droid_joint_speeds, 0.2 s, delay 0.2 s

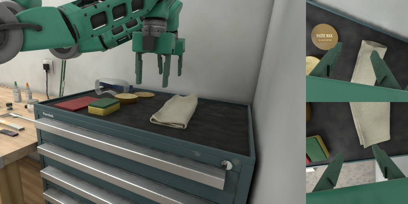R joints -41 4 57 55 111 158 80, 399 106 1073, 0 0 -100, 95 -31 0, 70. L joints 6 -22 74 64 110 137 7, 466 360 1077, 11 31 -94, 95 -31 0, 70. Torso joints 566. Base. Camera 415 -437 1170, -2 96 -27, 100 3 5

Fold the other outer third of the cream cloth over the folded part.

done
